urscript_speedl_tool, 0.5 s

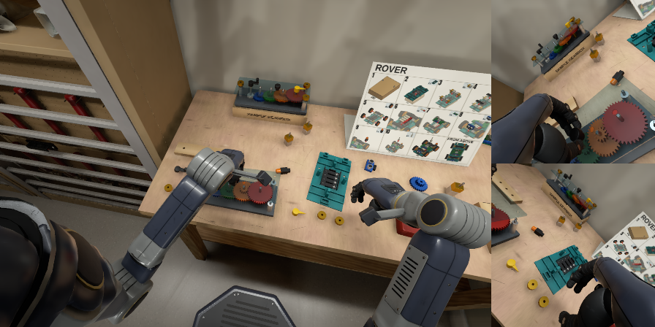R 291 542 240, 0 100 0, -5 0 100, 36, tips 15 21 124, 24 72 126, 6 72 125, -10 40 66, -21 39 59. L -29 573 346, -1 100 0, -21 0 -98, 12, tips 14 -34 123, 24 -62 125, 5 -60 125, -10 -43 56, -22 -42 51. Base. Head 12 55. Camera 686, 0 82 57, 100 0 0

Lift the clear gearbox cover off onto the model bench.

speedl(in_tool([-0.001, -0.001, 0.000, 0.00, 0.00, 0.00]), a=5) # right
rq_move(159) # right
set_thumb([0.000, 0.000, 0.000]) # right
set_index([0.000, 0.000, 0.000]) # right
set_middle([0.000, 0.000, 0.000]) # right
set_ring([0.000, 0.000, 0.000]) # right
set_little([0.000, 0.000, 0.000]) # right
speedl(in_tool([0.003, 0.000, -0.022, 0.00, 0.00, 0.00]), a=5) # left
rq_move(255) # left
set_thumb([0.000, 0.000, 0.000]) # left
set_index([0.000, 0.000, 0.000]) # left
set_middle([0.000, 0.000, 0.000]) # left
set_ring([0.000, 0.000, 0.000]) # left
set_little([0.000, 0.000, 0.000]) # left
set_base([0.000, 0.000, 0.000])
set_head([0.00, 0.00])
